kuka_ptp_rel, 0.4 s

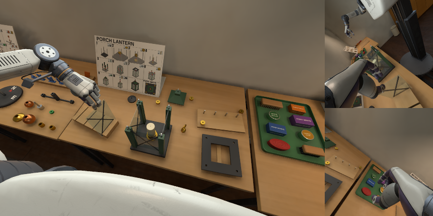R joints 86 101 -77 130 76 -65 35, 416 -407 1107, 0 0 -100, 100 -2 0, 22, tips 15 21 124, 15 73 125, 6 43 74, -10 40 66, -21 40 59. L joints 103 81 -123 95 138 -76 -104, 392 384 975, -4 -15 -99, 22 96 -16, 22, tips 15 -28 124, 24 -65 125, 6 -65 125, -10 -40 66, -21 -39 60. Torso joints 753. Base. Head 14 55. Camera 120 17 1454, 56 14 -82, 24 -97 0

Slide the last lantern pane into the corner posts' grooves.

R: PTP_REL {A1 -0.29, A2 0.05, A3 0.39, A4 0.01, A5 0.13, A6 -0.02, A7 -0.04}
R: GRIP(22.1)
L: PTP_REL {A1 -8.98, A2 -2.48, A3 1.84, A4 -2.91, A5 1.06, A6 4.64, A7 -5.46}
L: GRIP(21.9)
